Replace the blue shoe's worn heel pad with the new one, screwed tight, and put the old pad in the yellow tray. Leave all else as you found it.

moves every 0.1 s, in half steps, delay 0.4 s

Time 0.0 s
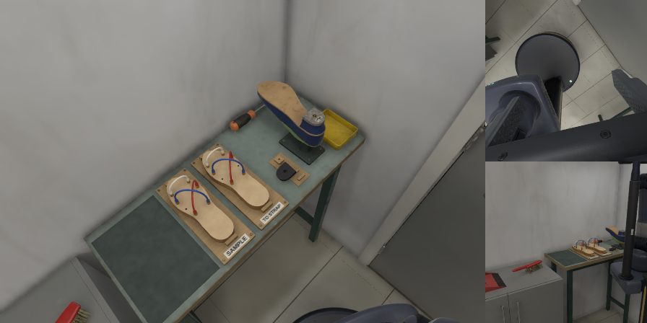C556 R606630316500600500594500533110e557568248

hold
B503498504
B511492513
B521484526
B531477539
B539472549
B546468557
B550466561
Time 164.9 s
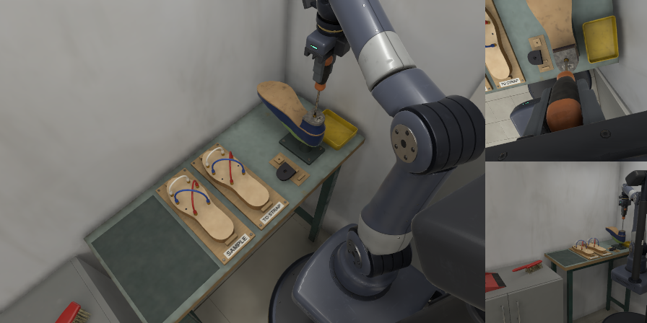C556 R539643403499600502563500578029e561598322

R503508499500446500500
R499508502498448499500
R501508503498446499500
R503508499500446500500
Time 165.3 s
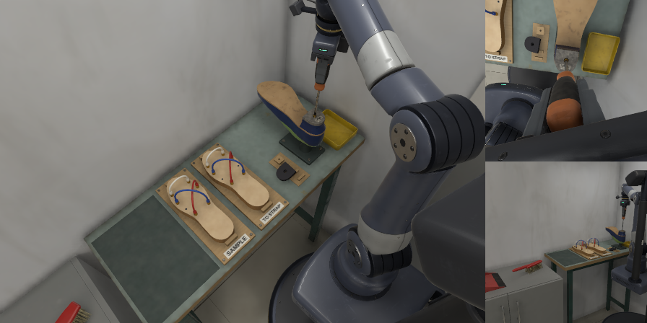C556 R539643403499600501527499596029e561598322

R501508498500446500500
R502506501500446500500
R501508503498448499500
R501508503498448499500
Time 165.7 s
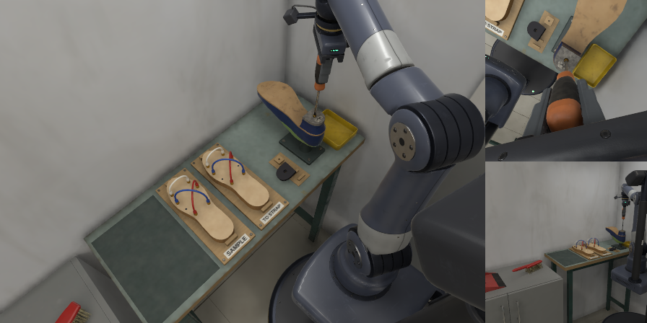C556 R539643403498600501488499599029e561598322

R499508497501446498500
R502506501500446500500
R502508501500446500500
R501508503498446499500
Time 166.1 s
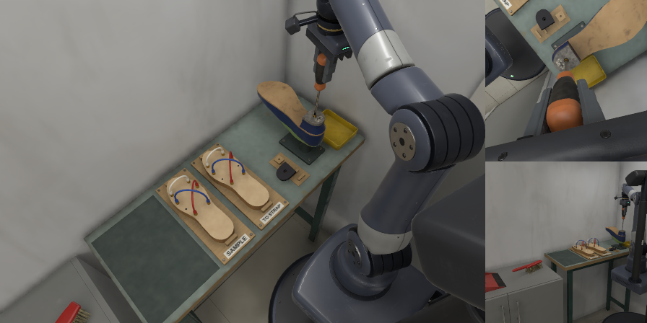C556 R539643403498600500450499587029e561598323

R502502501500460500500
R501498498500486500500
R501496498500502500500
R501496498500508500500
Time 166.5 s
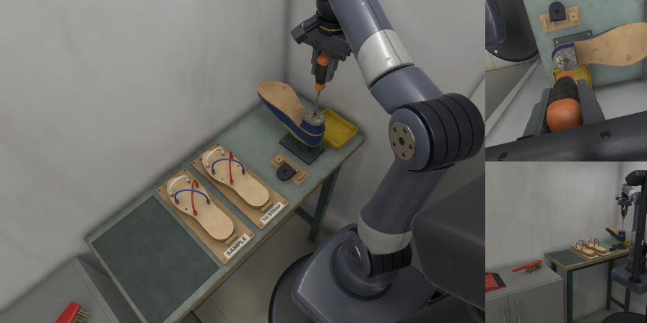C556 R539643403498600499420499560029e561598323

R500498500500508500500
R500496500
R500494500
R503494499
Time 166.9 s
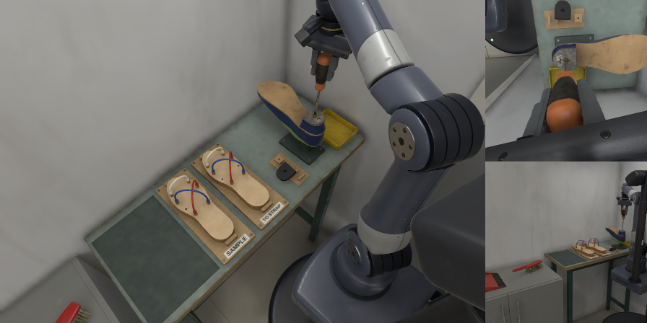C556 R539642403498600499417499556029e561598323

R503494499
hold
hold
R500500500
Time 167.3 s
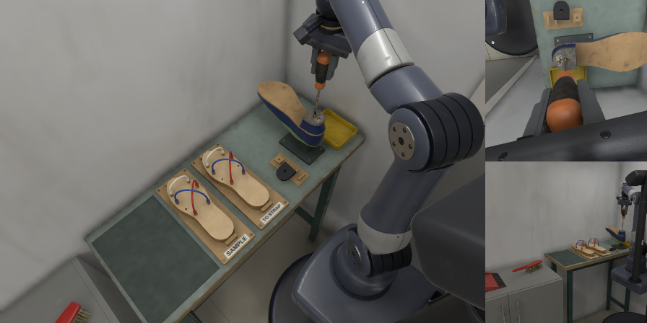C556 R539641403498600500419499559029e561598323

hold
R502500501
R502500501501500498500
R499500502500524496500
R497500501499566497500
R500500500500592500500
R502500496502602501500
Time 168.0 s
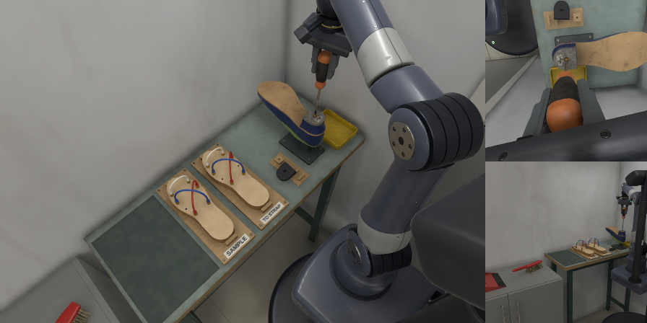C556 R539641403498600500419499559029e561598323

R501500498500602500500
R501498498500602500500
R500498500500602500500
R500498500500602500500
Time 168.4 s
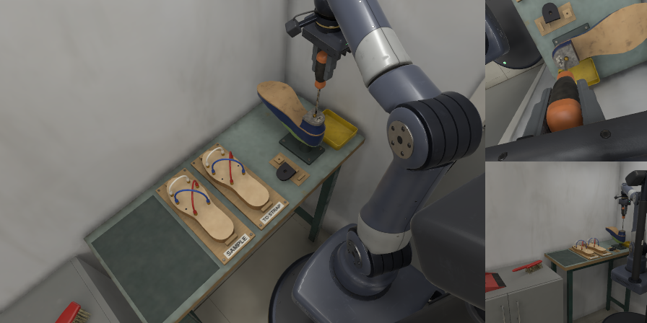C556 R539641403500600500459500591029e561598323

R500498500500604500500
R500500500500604500500
R500500500500604500500
R502500501500604500500
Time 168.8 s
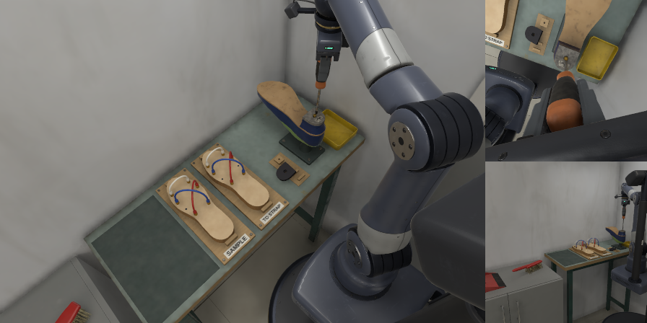C556 R539641403500600500525500597029e561598323

R502498501500602500500
R500500500500602500500
R499500502500604500500
R499500502500606500500
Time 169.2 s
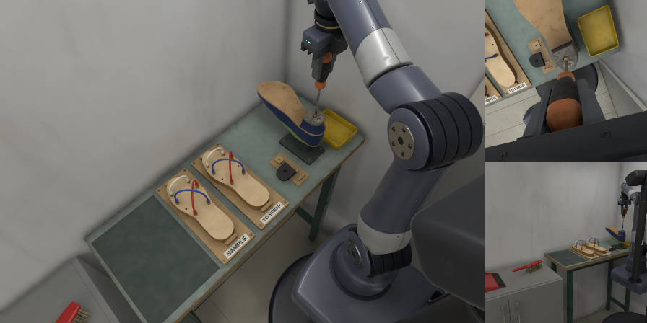C556 R539641403500600500591500541029e561598323

R501500498502604501500
R504500497502604501500
R503498499500604500500
R500498500500602500500
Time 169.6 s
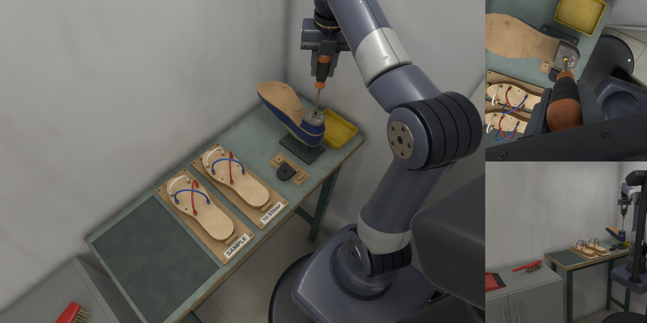C556 R539641403501600500594499466029e561599324

R500498500500602500500
R498498499500604500500
R500498500500604500500
R500498500500604500500
